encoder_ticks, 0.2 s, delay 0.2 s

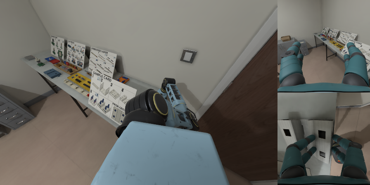R joints -45 13 83 90 -124 86 -52, -8 -647 24, 21 -10 -97, -89 39 -23, 41, tips 19 -28 131, 19 29 131, -19 29 131, -19 -28 131. L joints 35 82 -9 134 -73 27 -96, 454 141 517, 62 -78 -7, -78 -62 -6, 112, tips 19 66 131, 19 -66 131, -19 -66 131, -19 66 131. Torso joints 757. Base. Head -80 44. Camera 65 -81 641, 13 -71 -70, -98 -18 0
1540,2198,2987,3070,641,3022,1454,41,19,-28,131,19,29,131,-19,29,131,-19,-28,131,2446,2984,1945,3575,1215,2358,957,112,19,66,131,19,-66,131,-19,-66,131,-19,66,131,757,0,0,2048,1139,2549

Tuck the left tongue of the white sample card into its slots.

1542,2171,3030,3091,692,3014,1421,41,19,-28,131,19,29,131,-19,29,131,-19,-26,131,2446,2984,1945,3575,1215,2358,957,112,19,66,131,19,-66,131,-19,-66,131,-19,66,131,757,0,0,2048,1140,2549
